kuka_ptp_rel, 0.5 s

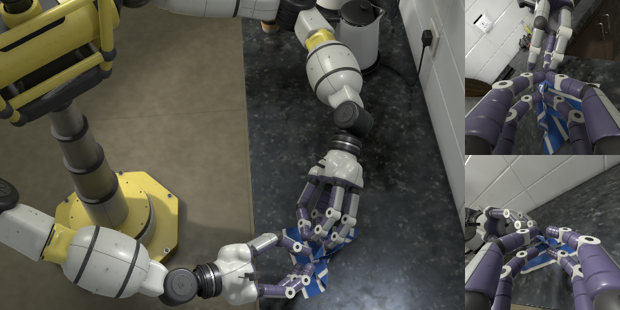R joints 99 1 -133 54 -135 -31 10, 960 228 951, 27 91 -32, 76 -40 -51, 17, tips 30 -21 235, 29 21 235, -29 21 235, -29 -22 234. L joints 67 53 -70 80 129 -39 -11, 940 314 945, 49 -78 -39, -77 -18 -61, 0, tips 29 19 233, 29 -5 232, -29 -11 237, -29 14 236. Torso joints 588. Camera 1476 -252 2420, -50 30 -81, 60 80 -7

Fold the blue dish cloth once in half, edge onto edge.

R: PTP_REL {A1 2.38, A2 9.36, A3 9.17, A4 20.34, A5 -0.58, A6 18.43, A7 -20.95}
L: PTP_REL {A1 2.95, A2 -0.73, A3 -1.88, A4 -1.76, A5 -3.18, A6 -1.07, A7 3.78}
L: SET_thumb({thumb_x 0.0, thumb_y -2.8, thumb_z 2.8})
L: SET_index({index_x 0.0, index_y -3.6, index_z 4.4})
L: SET_middle({middle_x 0.0, middle_y -11.0, middle_z 5.0})
L: SET_ring({ring_x 0.0, ring_y 12.9, ring_z 5.0})
